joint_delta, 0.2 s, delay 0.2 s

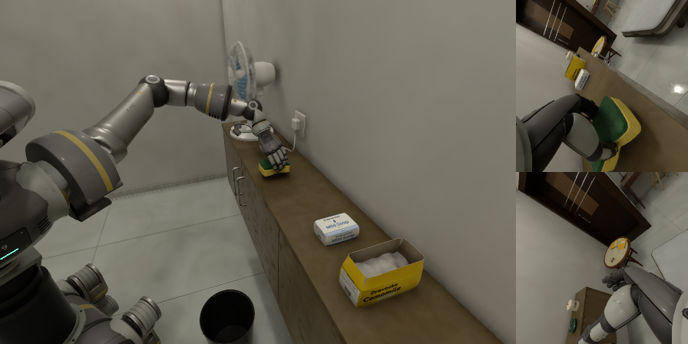R joints 32 60 72 134 -87 88 -58, 492 -380 304, 67 74 -2, 66 -61 -43, 81, tips 13 -10 103, 18 89 104, 3 90 105, -11 90 102, -24 88 86. L joints 79 118 -66 88 -29 53 81, 479 633 42, 23 23 -95, -71 71 0, 40, tips 14 -15 104, 17 -68 105, 3 -69 105, -11 -67 103, -23 -66 92. Torso joints 117. Camera 790 -53 457, -41 76 -51, 89 46 -3

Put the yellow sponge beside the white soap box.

R499499499500500500499500 L509501508498487513515489t499499500i500503500m500502500r500504500l500501500
